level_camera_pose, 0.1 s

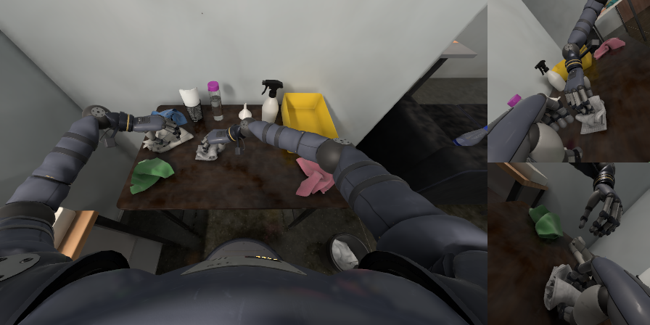R -142 593 439, -32 95 3, -94 -32 8, 27, tips 15 30 123, 21 71 125, 4 72 125, -13 69 122, -28 68 109. L -289 498 426, 30 95 10, -89 32 -32, 40, tips 15 -19 124, 21 -75 126, 4 -75 126, -13 -75 121, -27 -77 109. Base. Head 0 57. Camera 1301, 0 84 54, 100 0 0
R465648360468595503406468508027t500500500i500500500m500500500r500500500l500500500 L428624357530595510411532468040t500500500i500500500m500500500r500500500l500500500 B500500500 E500500

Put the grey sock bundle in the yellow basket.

R465649360469595502405469508011t501507499i500492499m500495499r501496499 L428625357530595510411532468040
